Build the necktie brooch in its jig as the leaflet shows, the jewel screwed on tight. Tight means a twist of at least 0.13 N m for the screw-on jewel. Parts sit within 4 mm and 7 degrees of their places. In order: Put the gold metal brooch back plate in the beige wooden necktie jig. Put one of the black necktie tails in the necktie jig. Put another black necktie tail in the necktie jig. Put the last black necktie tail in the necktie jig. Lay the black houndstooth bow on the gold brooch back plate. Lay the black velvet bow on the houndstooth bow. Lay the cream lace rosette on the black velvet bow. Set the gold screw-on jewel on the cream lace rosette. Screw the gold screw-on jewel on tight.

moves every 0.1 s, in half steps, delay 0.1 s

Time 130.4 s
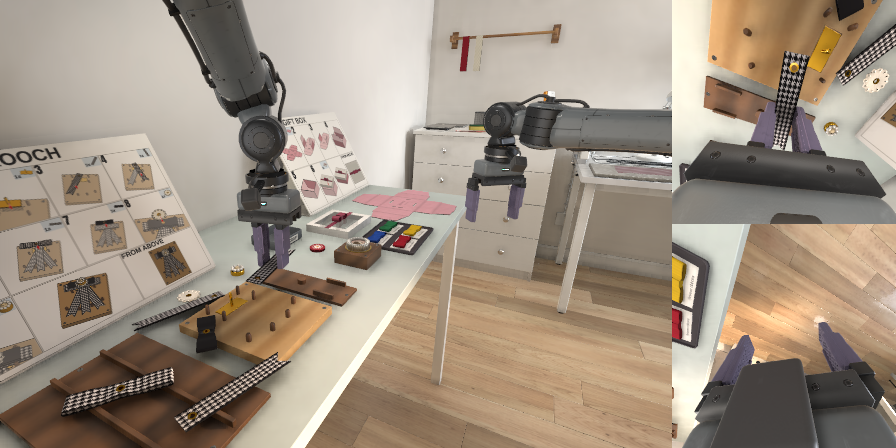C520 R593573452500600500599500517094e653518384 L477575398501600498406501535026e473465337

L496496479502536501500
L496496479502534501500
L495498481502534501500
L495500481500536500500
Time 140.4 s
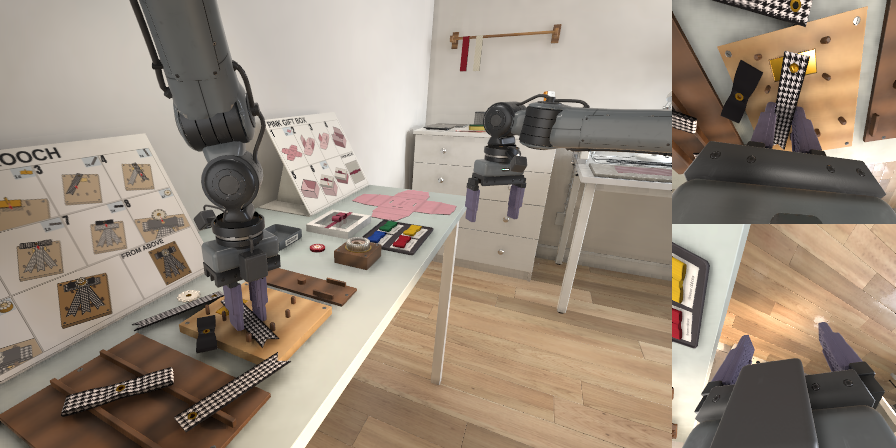C520 R593573452500600500599500517094e653518384 L471584370500600500578500562025e471453328

hold
L500502500
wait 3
L502502501
L502500504500500500514
L502500504500498500510
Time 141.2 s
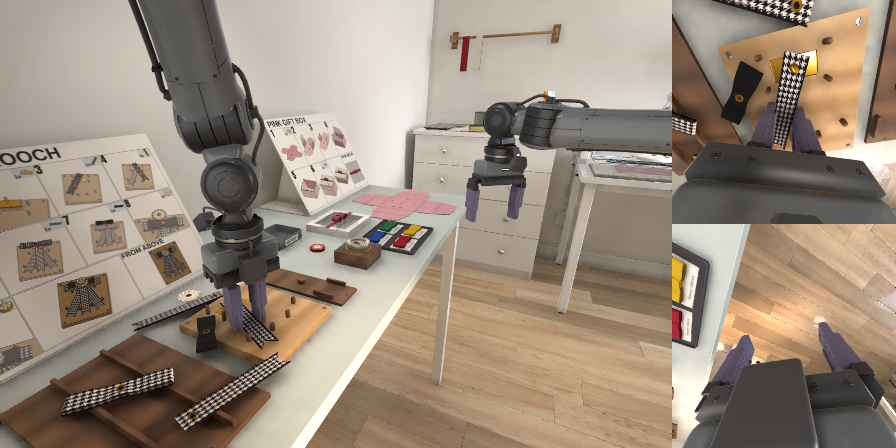C520 R593573452500600500599500517094e653518384 L471585370500600500578500562025e471453328

hold
L500500500500500500500
hold
hold
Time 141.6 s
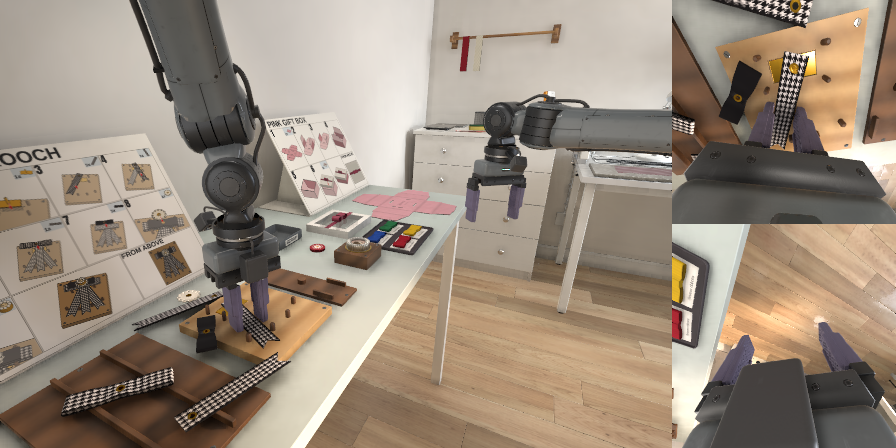C520 R593573452500600500599500517094e653518384 L471585371500600500578500563035e471453328

hold
hold
L500488500500502500500
L500476500500504500500
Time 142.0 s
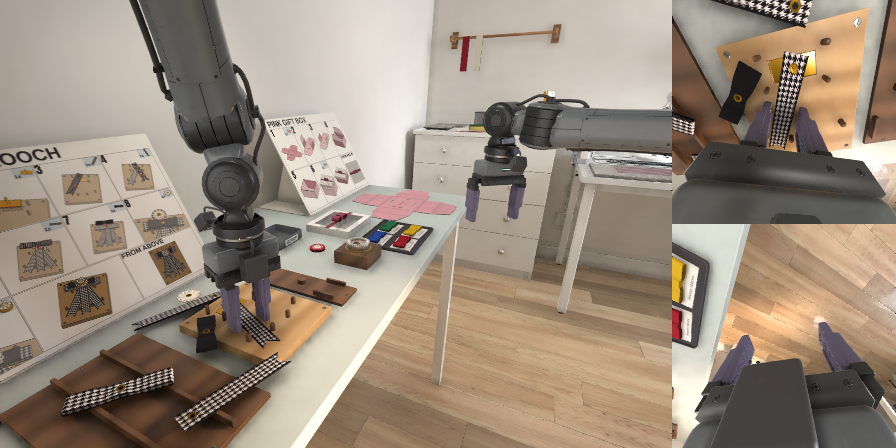C520 R593573452500600500599500517094e653518384 L471584371500600500578500562035e470452328

L496464502500512500500
L494458503500522500500
L485468505500530500500
L480484507500534500500
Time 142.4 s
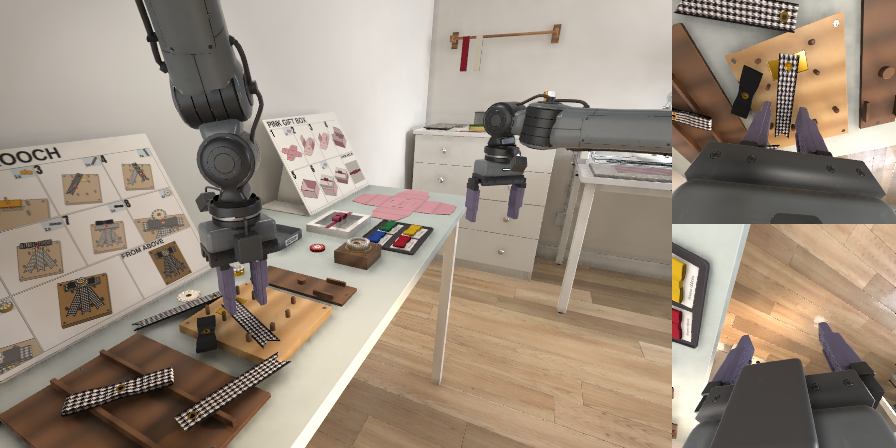C520 R593573452500600500599500517094e653518384 L469576372500600500588500547035e470446327

L475494511500536500500
L472498512500536500500
L471498511498536499500
L469498510498536499500
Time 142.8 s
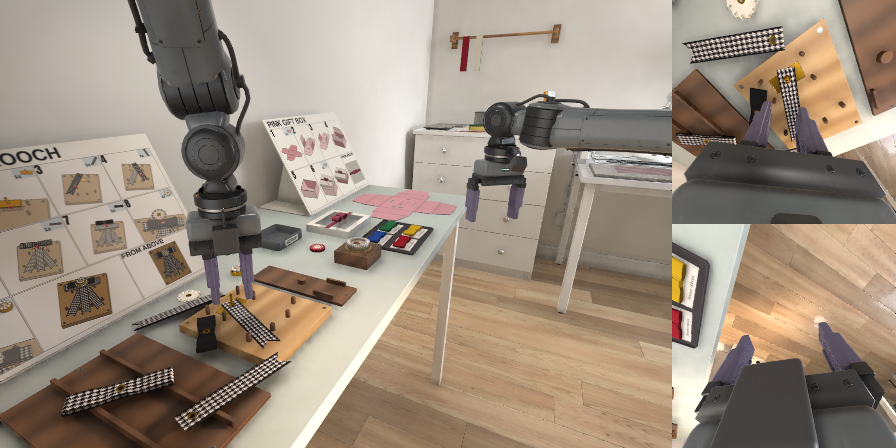C520 R593573452500600500599500517094e653518384 L464575374500600499597500524035e470447328

L470498512500536500500
L470498512500536500500
L471498513500536500500
L472498512500536500500
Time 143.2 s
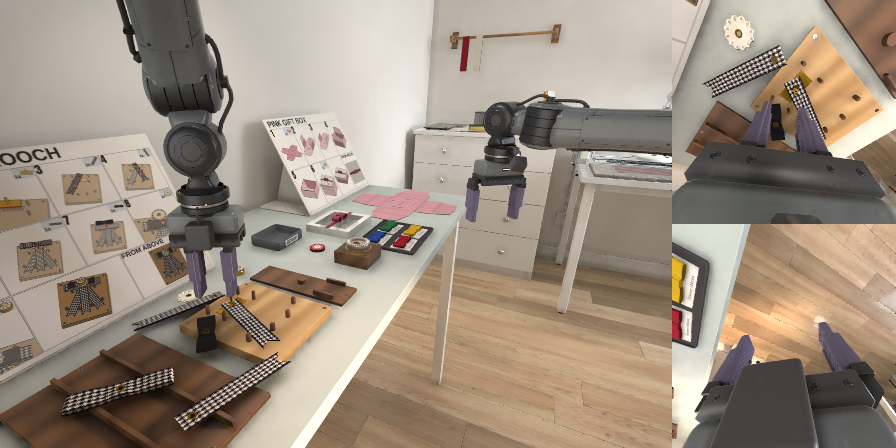C520 R593573452500600500599500517094e653518384 L457575376500600499600500496035e470449329

L468498511500536500500
L468500511500536500500
L470500512500536500500
L470500512500536500500
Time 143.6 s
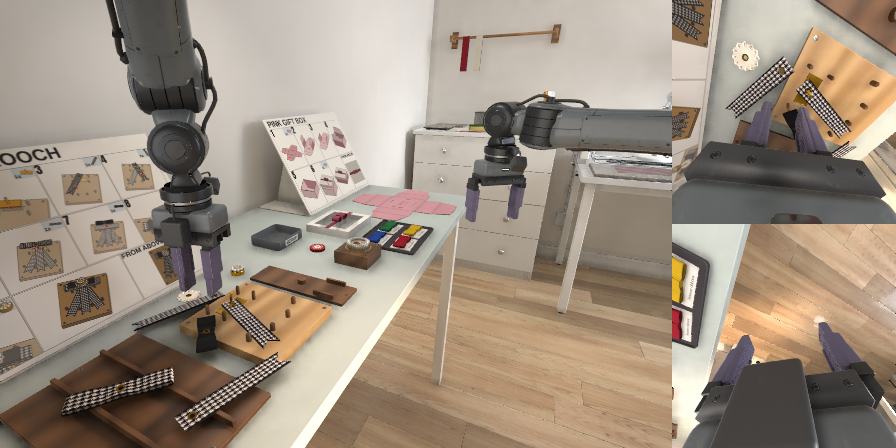C520 R593573452500600500599500517094e653518384 L450575379500600499594500466035e470453330

L472500512500536500500
L476500509500536500500
L478506506501536498500
L480514502500536496500
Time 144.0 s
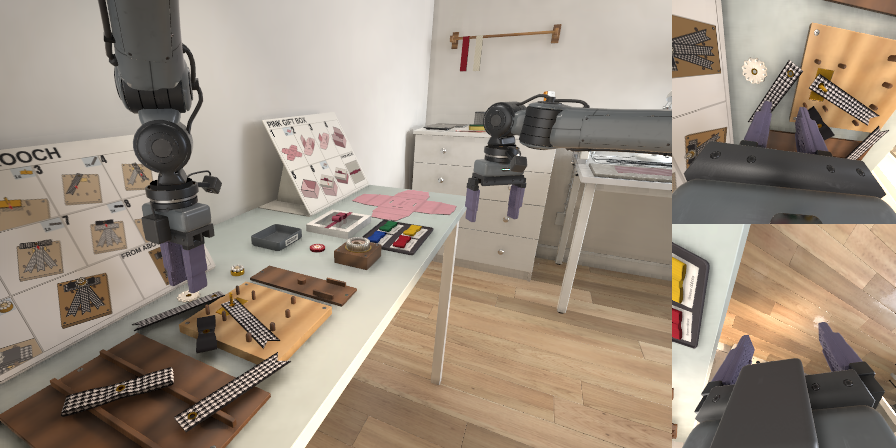C520 R593573452500600500599500517094e653518384 L444576381501600499581499441035e471456332

L481522505500534493500
L483528506499534490500
L488532505499530490500
L494532503499526490500e512536544
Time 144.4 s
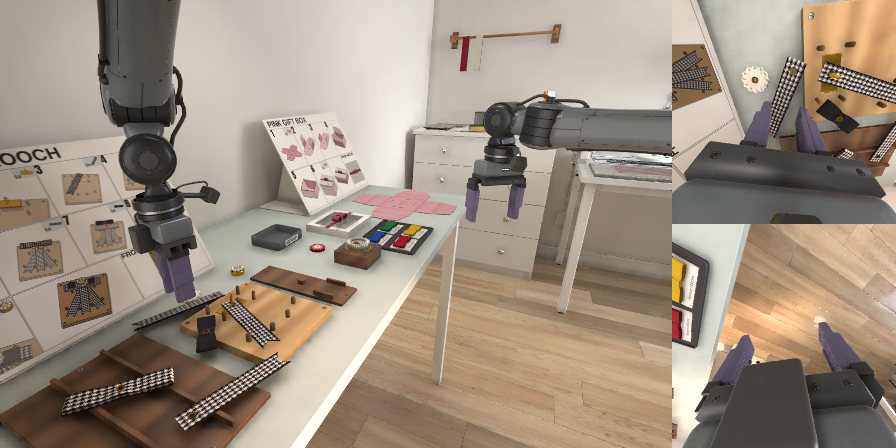C520 R593573452500600500599500517094e653518384 L441581382507600498566494425035e473465338

L497526501498518492500e507516543
L496514502500510496500e501500531
Le499496513
L497500498500502500500
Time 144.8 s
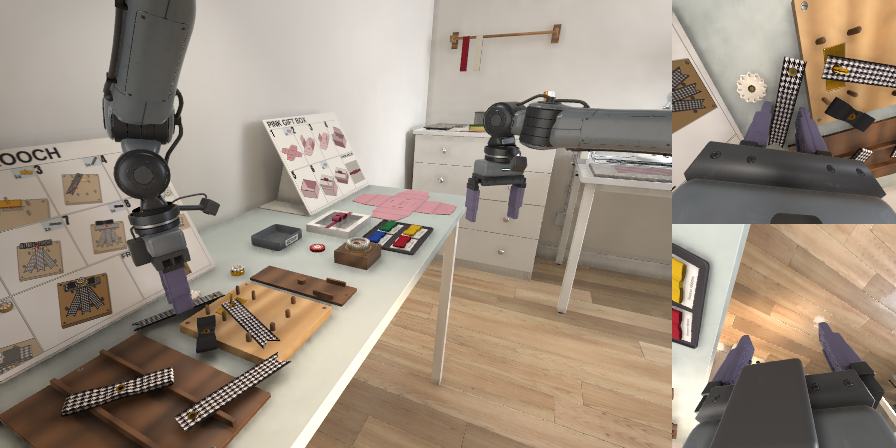C520 R593573452500600500599500517094e653518384 L441584383511599497559491420035e474467345

hold
hold
hold
L500502500
L498502499500500500497
